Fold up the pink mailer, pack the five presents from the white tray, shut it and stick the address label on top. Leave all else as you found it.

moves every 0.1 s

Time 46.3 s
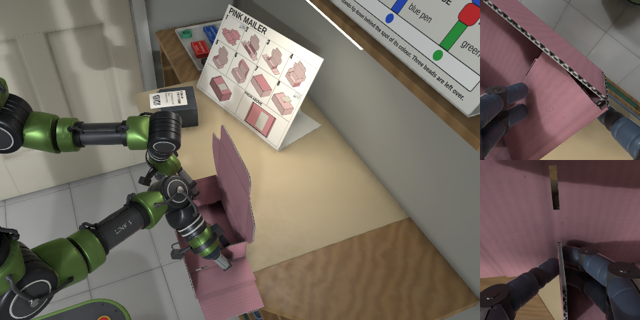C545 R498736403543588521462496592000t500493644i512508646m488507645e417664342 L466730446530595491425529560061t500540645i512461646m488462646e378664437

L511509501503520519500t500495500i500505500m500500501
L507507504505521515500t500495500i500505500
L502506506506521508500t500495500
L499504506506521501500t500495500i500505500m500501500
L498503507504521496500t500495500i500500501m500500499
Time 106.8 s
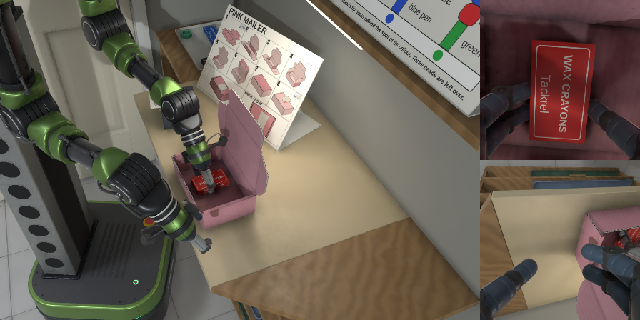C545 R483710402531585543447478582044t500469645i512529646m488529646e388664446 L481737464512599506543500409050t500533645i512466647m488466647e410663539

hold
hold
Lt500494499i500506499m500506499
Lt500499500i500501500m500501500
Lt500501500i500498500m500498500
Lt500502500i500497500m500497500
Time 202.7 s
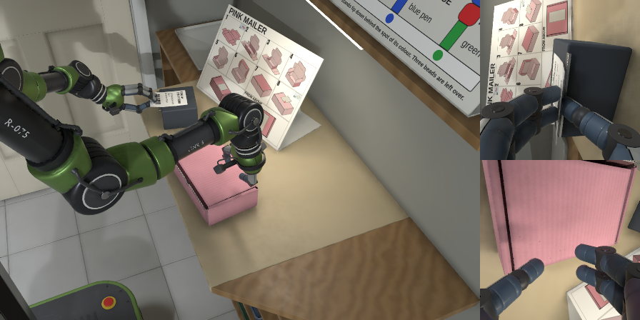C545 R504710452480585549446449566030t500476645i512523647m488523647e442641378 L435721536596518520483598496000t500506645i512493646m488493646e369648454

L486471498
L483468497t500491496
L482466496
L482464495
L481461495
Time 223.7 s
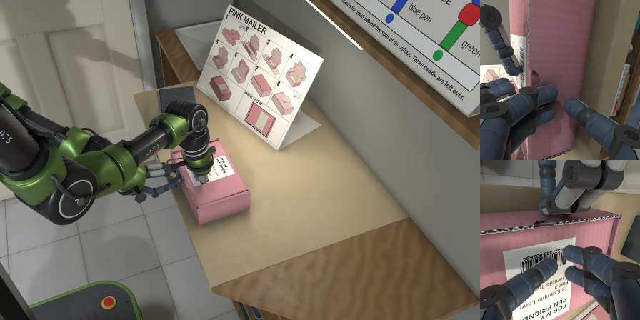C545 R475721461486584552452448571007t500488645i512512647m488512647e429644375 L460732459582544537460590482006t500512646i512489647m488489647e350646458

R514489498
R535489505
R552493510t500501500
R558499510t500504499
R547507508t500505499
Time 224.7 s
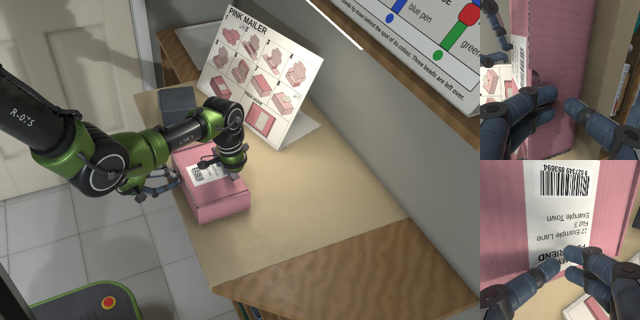C545 R494721464485584552452448571003t500492644i512512647m488512647e442638385 L460732459582544537460590482006t500512646i512489647m488489647e350646458

R463505483t500494502
R457504479t500492502
R454504478t500491503
R455503480t500490503
R466497489t500490504
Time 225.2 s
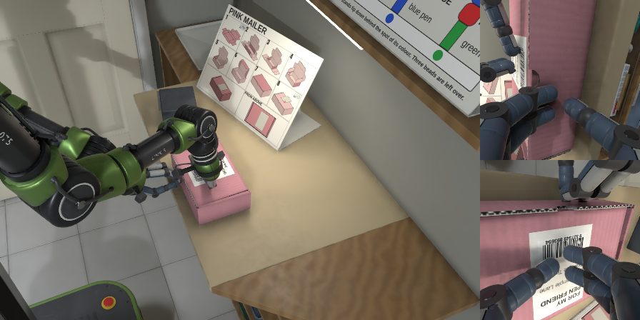C545 R479722457486584552452448571004t500490644i512512647m488512647e430644374 L460732459582544537460590482006t500512646i512489647m488489647e350646458

R481491501t500490504
R504488516t500490504
R524489530
R539493543t500497501
R544500547t500504498
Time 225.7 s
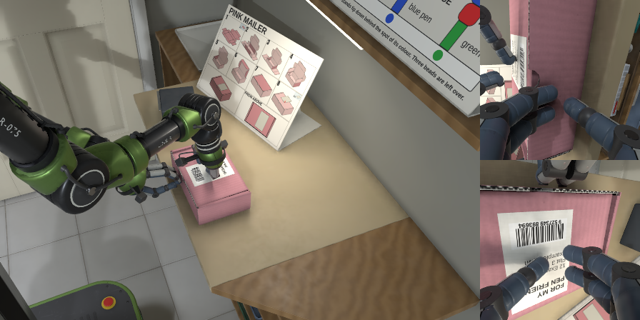C545 R484719466485584551452448571014t500480648i512512647m488512647e434643379 L460732459582544537460590482006t500512646i512489647m488489647e350646458

R535506537t500507498
R522510522
R508509508t500504499
R498506500
R486504494t500497501
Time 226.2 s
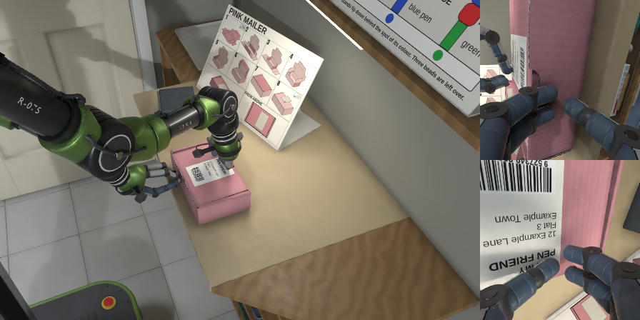C545 R491721474485584552452448571004t500491644i512512647m488512647e444635392 L460732458582544537460590482006t500512646i512489647m488489647e350646458

R474504489t500496502
R463504484t500495502
R456505480t500493502
R454504479
R456504480t500491503
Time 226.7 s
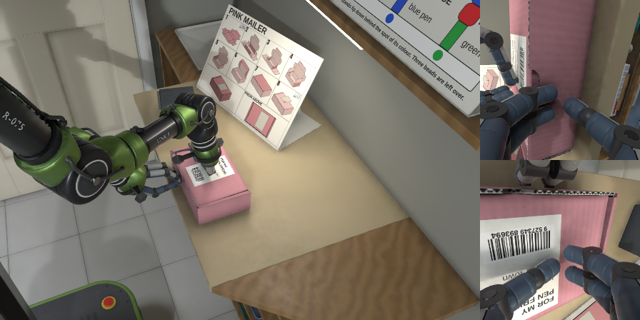C545 R478722468486584552452448571003t500491644i512512647m488512647e434641383 L460732459582544537460590482006t500512646i512489647m488489647e350646458

R466503484t500491503
R479501490t500490504 L499499499
R488492494 L492498497
R494483496t500490504 L486496494
R496483497 L485496494
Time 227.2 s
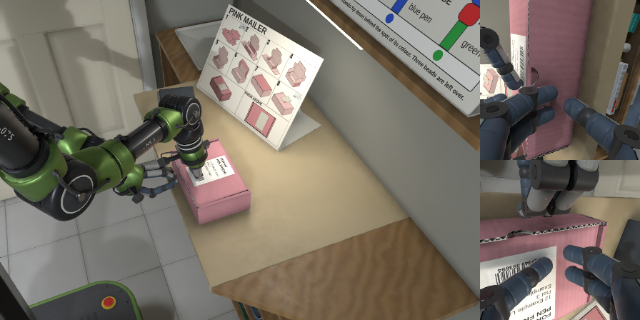C545 R471719465485585551452448571012t500482647i512512647m488512647e429644376 L457732458582544537460590482006t500512646i512489647m488489647e348646459

Rt500498501
Rt500504498
Rt500506498
hold
Rt500503499
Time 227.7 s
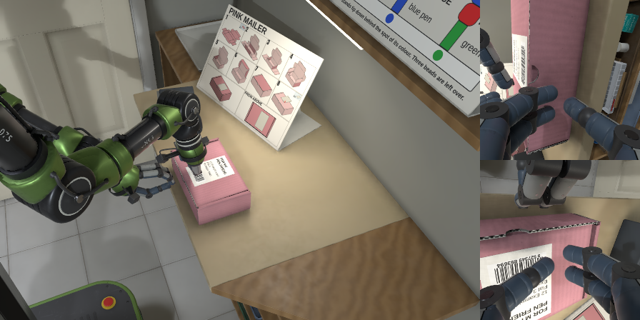C545 R471717465485585551452448571008t500486646i512512647m488512647e428644375 L456731457582544537460590482006t500512646i512489647m488489647e347645460

R500497497t500497500i500504500m500504500 L497497499t500504500i500496500m500496500
R500484488t500488500i500513500m500513500 L486485500t500512500i500487500m500488500
R501471476t500480500i500521500m500521500 L474471503t500520500i500479500m500480500
R498466462t500478500i500523500m500523500 L466461512t500523500i500476500m500477500
R495468451 L464457522
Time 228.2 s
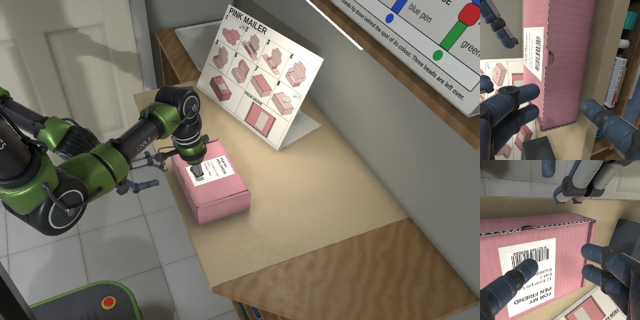C545 R471709457485584551452448571048t500466646i512532647m488532647e426646370 L448723459582544536460590482047t500533646i512468647m488469647e339643462

R493473444 L466456531
R494475441 L468457535
R493477441 L470458536
R493478444 L471460534
R493484460 L479471524
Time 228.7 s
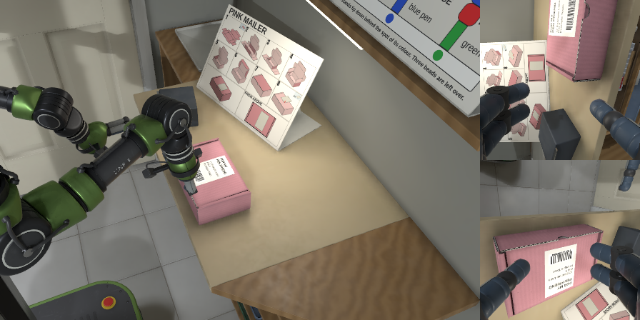C545 R469700435485584552452448571059t500461646i512538647m488538647e416648354 L436706472582544536459590482059t500539646i512462647m488463647e319634453

R496491477 L487483514
hold
R500499498
hold
hold
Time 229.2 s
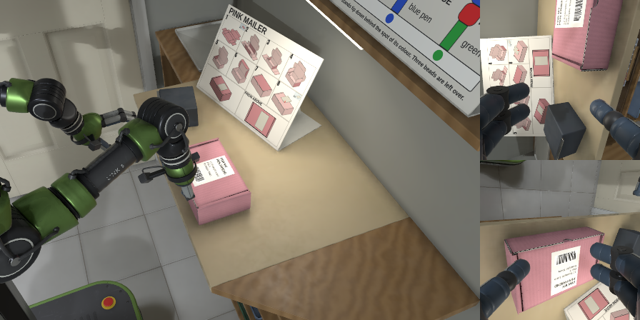C545 R469698432485584551452448571059t500461646i512538647m488538647e413648350 L434704474582544536460590482059t500539646i512462647m488463647e316631446

hold
hold
L500499499
R500500499
hold
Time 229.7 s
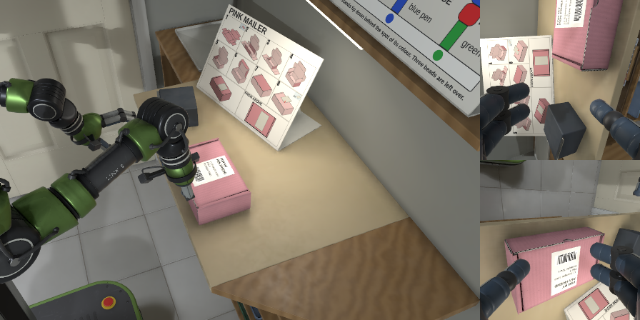C545 R469698431485584551452448571059t500461646i512538647m488538647e413648350 L434704474582544537460590482059t500539646i512462647m488463647e316631446

hold
hold
hold
hold
hold
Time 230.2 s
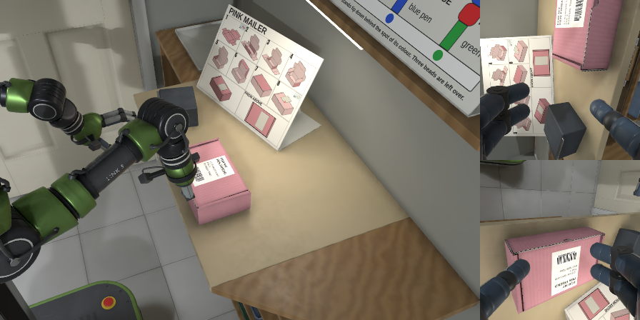C545 R469698431485584551452448571059t500461646i512538647m488538647e413648350 L434703474582544537460590482059t500539646i512462647m488463647e316631446

done
